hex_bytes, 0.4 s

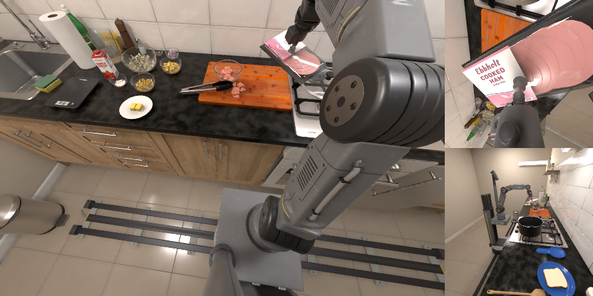R 239 283 557, 4 93 36, 37 32 -87, 0. Base. Camera 534, 0 86 50, 100 0 0

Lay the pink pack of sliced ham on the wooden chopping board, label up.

888647A087DA809A4BFFF800800800
